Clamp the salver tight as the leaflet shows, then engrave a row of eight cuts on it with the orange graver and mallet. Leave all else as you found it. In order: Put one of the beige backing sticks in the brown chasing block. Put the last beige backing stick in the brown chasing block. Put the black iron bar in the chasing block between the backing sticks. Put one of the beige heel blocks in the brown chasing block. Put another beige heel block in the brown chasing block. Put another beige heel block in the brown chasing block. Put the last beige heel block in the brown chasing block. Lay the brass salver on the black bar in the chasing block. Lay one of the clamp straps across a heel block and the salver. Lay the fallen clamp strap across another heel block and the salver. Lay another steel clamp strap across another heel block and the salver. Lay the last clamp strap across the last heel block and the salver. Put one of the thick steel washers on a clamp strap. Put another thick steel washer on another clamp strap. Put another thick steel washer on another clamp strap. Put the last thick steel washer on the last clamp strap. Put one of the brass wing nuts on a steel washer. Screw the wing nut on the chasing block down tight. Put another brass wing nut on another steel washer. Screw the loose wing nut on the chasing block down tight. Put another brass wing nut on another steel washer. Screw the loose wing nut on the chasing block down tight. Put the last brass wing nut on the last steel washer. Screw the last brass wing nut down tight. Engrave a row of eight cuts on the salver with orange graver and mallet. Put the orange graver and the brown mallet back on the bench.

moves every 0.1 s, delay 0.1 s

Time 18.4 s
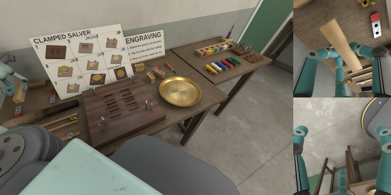C549 R628580196500600500419500559142t500418647i571541647m429541647e607549135 L363599365500600500594500533019t500526646i506488640m494488641e370551296 E536549

E556500
hold
hold
hold
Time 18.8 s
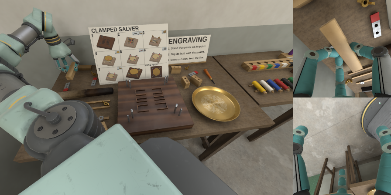C549 R619580171500600500432500573142t500418647i571541647m429541647e587549115 L391599388500600500599500514019t500526646i506488640m494488641e385551319 E547549

hold
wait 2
L506486497500504500500e501498500
L514473495500509500500e501492500
L526455492500517499500e502484501
